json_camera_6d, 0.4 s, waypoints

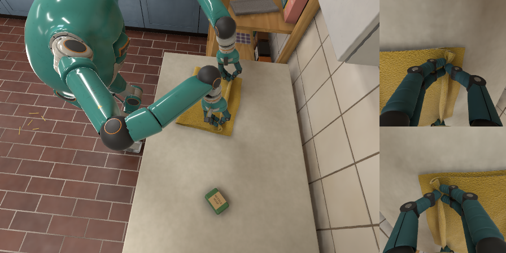R 106 -20 826, 21 53 82, -93 -14 33, 0, tips 0 -12 145, 12 2 146, -12 3 146. L 172 -217 934, 21 53 82, 94 13 -32, 0, tips 0 13 145, 12 -2 146, -12 -1 146. Camera 1598, 4 -47 -88
{"right": {"position": [0.106, -0.020, 0.826], "rotation": [-0.288, 0.839, -0.461, -0.935, -0.140, 0.327], "gripper": 0.000, "thumb": [0.000, -0.012, 0.145], "index": [0.012, 0.002, 0.146], "middle": [-0.012, 0.003, 0.146]}, "left": {"position": [0.172, -0.217, 0.934], "rotation": [0.278, -0.840, 0.465, 0.937, 0.131, -0.324], "gripper": 0.000, "thumb": [0.000, 0.013, 0.145], "index": [0.012, -0.002, 0.146], "middle": [-0.012, -0.001, 0.146]}}

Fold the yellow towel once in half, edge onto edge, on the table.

{"right": {"position": [0.119, -0.016, 0.824], "rotation": [-0.288, 0.839, -0.462, -0.934, -0.141, 0.327], "gripper": 0.000, "thumb": [0.000, 0.009, 0.135], "index": [0.012, -0.013, 0.138], "middle": [-0.012, -0.012, 0.138]}, "left": {"position": [0.181, -0.215, 0.933], "rotation": [0.278, -0.840, 0.465, 0.937, 0.131, -0.324], "gripper": 0.000, "thumb": [0.000, -0.008, 0.135], "index": [0.012, 0.012, 0.139], "middle": [-0.012, 0.014, 0.138]}}
